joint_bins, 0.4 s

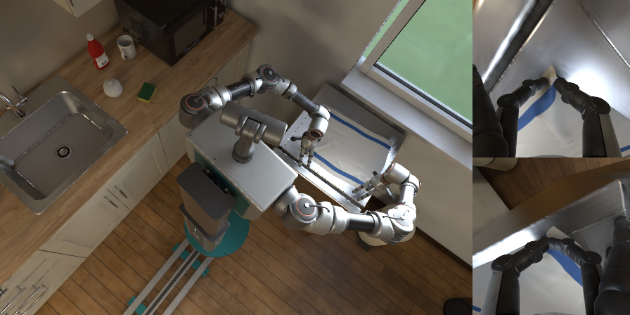R joints 77 54 -105 62 -85 64 24, 595 -474 14, 0 0 -100, -96 29 0, 0, tips 0 -9 141, 23 86 142, 0 1 140, -23 86 142. L joints 78 -3 -107 65 -94 69 114, 504 -88 18, 1 -1 -100, 72 69 0, 6, tips 0 13 145, 23 -99 133, 0 -11 146, -23 -99 133. Torso joints 785. Base. Camera -297 -183 1454, 33 19 -93, 70 -71 10

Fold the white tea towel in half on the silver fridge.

128 128 128 128 128 128 128 0 128 129 128 128 128 128 128 127 127 128 128 128 127 127 128 126 128 128 127 0 128 128 128 128 128 128 128 133 128 128 128 128 128 128 128 128
